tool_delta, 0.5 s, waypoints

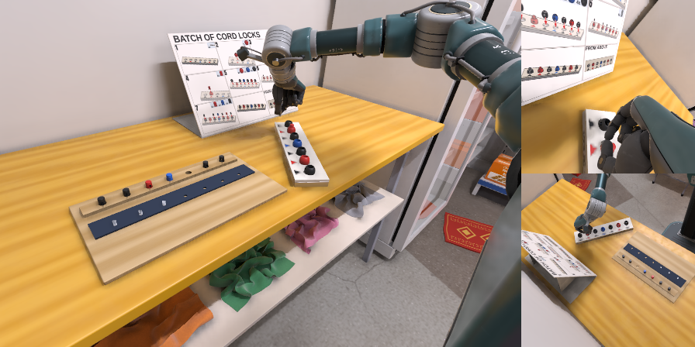R 74 294 792, -1 100 0, 42 1 91, 0, tips 17 36 107, 19 52 108, 6 43 71, -10 40 62, -22 39 56. Base. Camera 367, 2 53 84, 100 -4 0

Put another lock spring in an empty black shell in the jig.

R489557524500500516500t500502499i500498499m500500500r500500500l500500500 B501500500
